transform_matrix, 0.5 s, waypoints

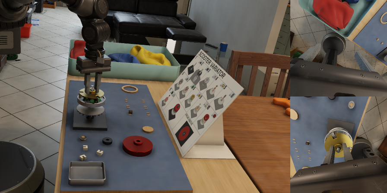R 285 -563 139, 1 0 -100, -100 -3 -1, 26. L 386 -28 324, 0 0 -100, 0 -100 0, 110. Base. Camera -190 -1580 623, 52 75 -40, 85 -52 13
right matrix: 0.032 -0.999 0.007 0.285 -0.999 -0.032 0.002 -0.563 -0.002 -0.007 -1.000 0.139; gripper: 0.026
left matrix: 1.000 0.000 -0.002 0.386 0.000 -1.000 0.002 -0.028 -0.002 -0.002 -1.000 0.324; gripper: 0.110
base: 0.000 0.000 0.000

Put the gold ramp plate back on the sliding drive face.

right matrix: 0.032 -0.999 0.005 0.285 -0.999 -0.032 0.002 -0.563 -0.001 -0.005 -1.000 0.132; gripper: 0.022
left matrix: 1.000 0.000 -0.001 0.386 0.000 -1.000 0.002 -0.028 -0.001 -0.002 -1.000 0.324
